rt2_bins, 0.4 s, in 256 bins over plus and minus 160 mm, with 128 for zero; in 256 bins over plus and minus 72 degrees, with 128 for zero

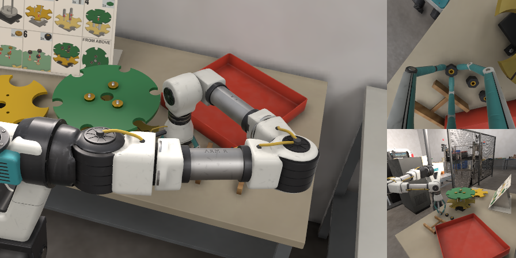R 373 -318 23, 0 0 -100, 99 12 0, 32, tips 0 -23 198, 19 11 198, -19 11 199. Base. Camera -632 -438 1140, 73 6 -68, 14 -99 7

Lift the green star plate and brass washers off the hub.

0 128 128 135 128 128 128 193 128 126 128 130 129 128 126 129 128 128 128 128
